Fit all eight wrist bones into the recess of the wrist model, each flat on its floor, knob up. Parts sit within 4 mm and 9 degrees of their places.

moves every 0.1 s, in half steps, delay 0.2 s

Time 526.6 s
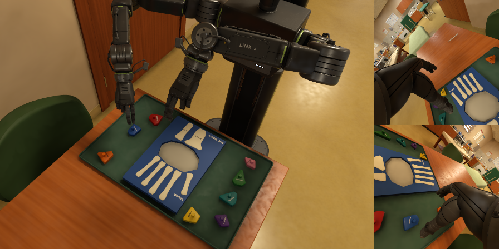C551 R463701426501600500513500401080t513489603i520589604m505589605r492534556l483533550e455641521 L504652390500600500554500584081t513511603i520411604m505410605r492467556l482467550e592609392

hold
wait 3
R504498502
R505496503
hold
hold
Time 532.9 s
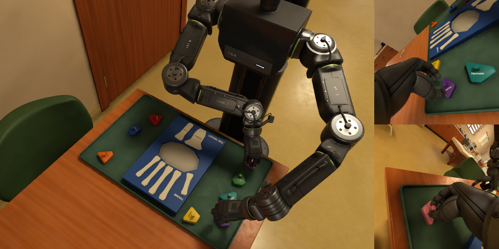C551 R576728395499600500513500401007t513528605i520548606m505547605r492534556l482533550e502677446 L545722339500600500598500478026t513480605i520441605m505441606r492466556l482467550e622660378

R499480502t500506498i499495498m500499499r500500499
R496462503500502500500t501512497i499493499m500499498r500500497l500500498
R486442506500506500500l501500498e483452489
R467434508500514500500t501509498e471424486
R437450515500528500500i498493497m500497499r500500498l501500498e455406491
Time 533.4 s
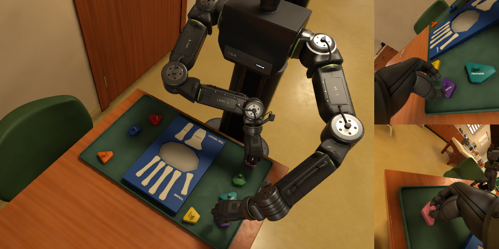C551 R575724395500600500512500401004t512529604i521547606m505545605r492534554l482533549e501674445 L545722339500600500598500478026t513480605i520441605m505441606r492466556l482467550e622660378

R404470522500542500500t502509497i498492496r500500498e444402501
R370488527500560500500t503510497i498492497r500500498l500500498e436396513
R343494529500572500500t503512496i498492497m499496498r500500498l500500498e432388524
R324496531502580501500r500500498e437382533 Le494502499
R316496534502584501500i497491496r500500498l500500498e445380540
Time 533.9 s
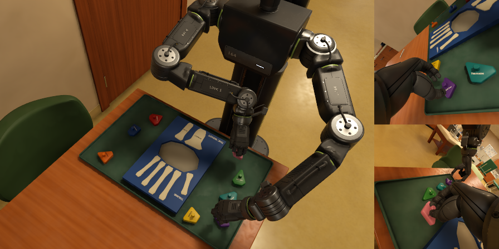C551 R556717398500600500482500402003t512529604i521546606m505545605r492534551l482533546e490654446 L545722339500600500598500478026t513480605i520441605m505441606r492466556l482467550e622660378

R312496537502586501500t503511496r500500498e456380543
R310496537502586501500e466388546
R316498534502584501500m500499499r500501499l500501499e474404543
R329500529501578503500e475436541
R356506525501566503500e474472534
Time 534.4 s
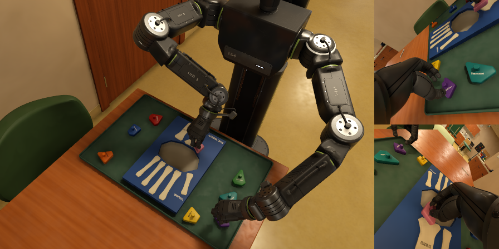C551 R518717405501600500430501428003t512530604i521547606m505544604r492534548l482533544e480631455 L545722339500600500598500478026t513480605i520441605m505441606r492466556l482467550e622660378

R386514522501552503500e472498529
R425520516499534502500t504510497i497489496r499501499l500501499e480512517
R458522513499520502500
R481516506t504509497i497490496m501499500
Rt504507498i498491496m501500500r500501499
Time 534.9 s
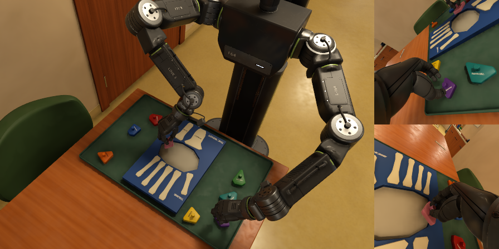C551 R496720408500600500410500456003t512530604i520547606m505544604r491535547l482535543e475629461 L545722339500600500598500478026t513480605i520441605m505441606r492466556l482467550e622660378

Ri498491497m500501501r500501500
Rt503508498
hold
hold
hold
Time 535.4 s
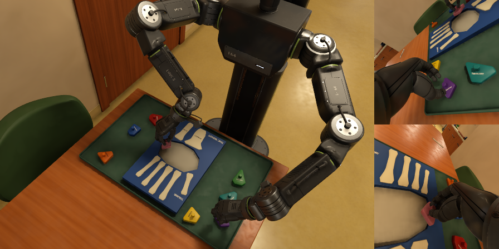C551 R495721408500600500409500458004t513529604i520547606m505545605r491536547l482535543e475630460 L545722339500600500598500478026t513480605i520441605m505441606r492466556l482467550e622660378

hold
R502498501
Rm500499499
Rt503509497i498490496
Rm500499500
Rm501500500
Rt503510497
hold
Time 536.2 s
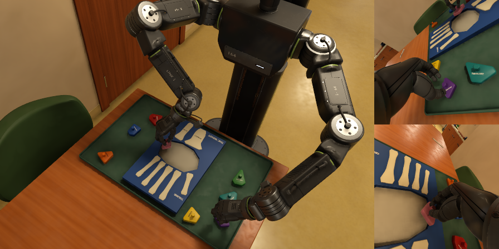C551 R495721408500600500409500458004t513529604i521546606m505544604r491536547l482535543e475630460 L545722339500600500598500478026t513480605i520441605m505441606r492466556l482467550e622660378

R498502504497508501500 L499502502
R496506504493522501500t503511497i496490496 L496508504
R496512504492526503500 L496518504
R496518504493520501500 L496526504
R498520504 L498526504
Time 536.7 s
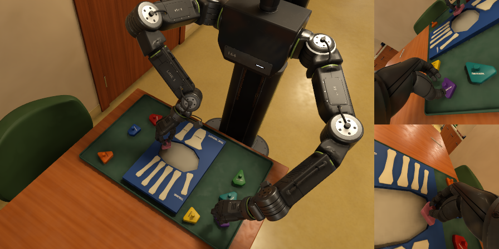C551 R495722408499600498407499463004t513529604i520546606m506545605r491536547l482535543e475631459 L545723339500600500598500478026t513480605i520441605m505441606r492466556l482467550e621661378

R497520505497504501500t503510497i498491496 L498522504
R495514506t503508498i499492497m500500501 L500516504
R495508506
R495506506 L501502503
R498506504
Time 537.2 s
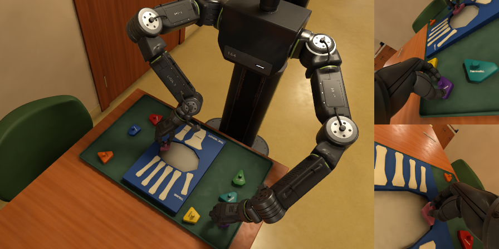C551 R494726409498600495405497470004t513529605i520547606m506545605r491536547l482535543e475635459 L544728339500600500598500478026t513480605i520441605m505441606r492466556l482467550e620663378

hold
hold
Rt503510497i497491496m500499499
Rt503511496i497490496
Rt503512496
hold
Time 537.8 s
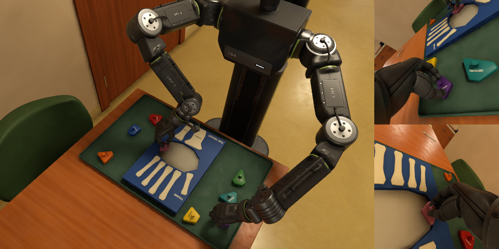C551 R494726409498600495405497470004t513529604i521546606m506545605r491536547l482535543e475635459 L544728339500600500598500478026t513480605i520441605m505441606r492466556l482467550e620663378

R499498502
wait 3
Rt503510497i498491497 Lt500497500m500503500
Rt501504499i499496499 Lt500494500i500504501m500506500
Rt500499500i500501500m500501500 Lm500506500
Rt500499500 Lt500495500i500505500m500506499
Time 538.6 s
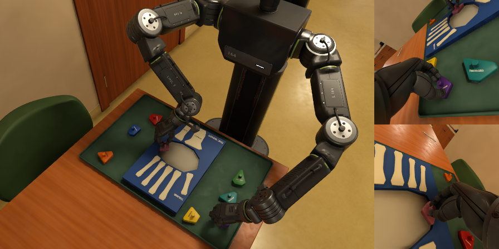C551 R494726409498600495405497470004t513528604i521546606m506545605r491536547l482535543e475635459 L544728339500600500598500478023t513478605i520441605m505443606r492466556l482467550e620663378

Rt500498500i500502500m500502500 Lt500495500i500507500m500506500
R501500503t500498500i500502500m500503500 Lt500495500i500507500m500506500
Rt500496500i500505500m500506500 Lt500495500i500506500m500505500
Rt500496499i499507499m500508500r500499504l500499501 Lt500495499i500507499m500506499
Rt500498500r500499503l500498504 Lt500497499i500503499m500502499
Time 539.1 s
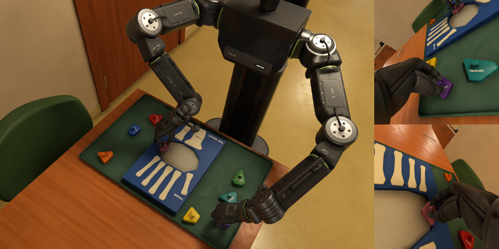C551 R494726409498600495405497470011t513525605i521549606m506548605r491536547l482535543e475635459 L544728339500600500598500478007t513471605i520450606m505452606r492466556l482467550e620663378

Rt500501500i499503500r500498506l500499503 Lt501492497i499504498m500503498r500500499l500500499
Ri500501500r500499504l500500504 Lt501487495i499505497m500505497r500500497l501500498
Rr500499504l501500503 Lt501486495i499506498
Rl501499503 L499496502t501488496l501500498
R499488502l501499502 L498482504i498507498m499506497r500500498l501500498
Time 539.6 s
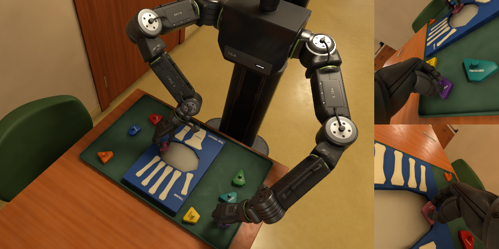C551 R494726409498600495405497470018t513524604i520555605m506555605r491534554l481534548e475635459 L544728339500600500598500478004t513469604i521451605m506453605r492466554l482467549e620663378

R497474501r500500501 L497464505r500500498
R494458513500494500500l500500501 L496444513500494500500r500500498l500500498
R491450527502486501500 L493434523500486500500
R481456557504468502500e464454565 L482444545500468500500m500505498r500500498l500500498
R471472590504450500500e447456594 L471462568500450500500e536446495
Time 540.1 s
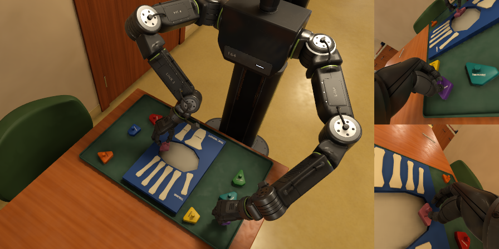C551 R493721410498600496406497467017t513524604i520555605m506555605r492534556l482533550e474631462 L543721340500600500598500481004t513469604i520452606m505454605r492466551l482467546e623659378

R464488614504436500500e432472629 L458482589500434500500
R463496624505432498500e422500667 L452490601500426500500r500499498l500499499
R466500624505432498500e426532695 L447496612502422501500e482474496
R469508612505438498500e441556705 L441496625502414501500e461510498
R476514593504448500500e464568690 L433494630501404503500e431536499
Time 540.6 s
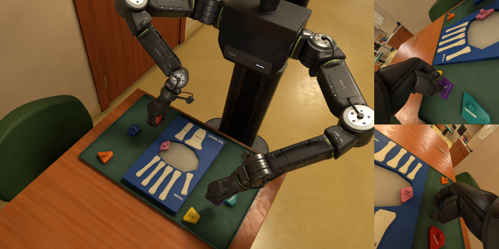C551 R486718431499600498427499432017t513524604i520555605m506555605r492534556l482533550e460627489 L536717357502600500597498524004t513469604i520451606m505454605r492466549l482466544e627648377

R484522564502464501500e483562634 L433494627497398505500r499499499l500499499e397540505
R490522538502480501500e495546578 L435496617496402507500e374526511
R496516516 L447504599497416505500e370510518
L458514575498436504500e384500523
L474518548498458499500e417494519
